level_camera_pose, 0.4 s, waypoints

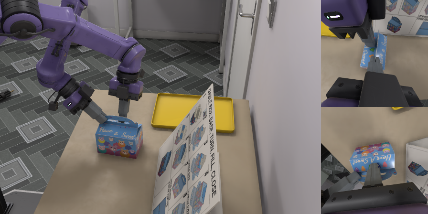R -118 725 931, -14 95 -28, 97 7 -24, 0. L -182 722 925, 69 71 -16, -23 1 -97, 1. Base. Camera 837, 0 59 81, 100 0 0
R471681483486595472597507476000 L455681481569571484477501403001 B500500500

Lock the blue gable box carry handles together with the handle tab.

R471678485492598483597504476000 L455681481569571483477500403016
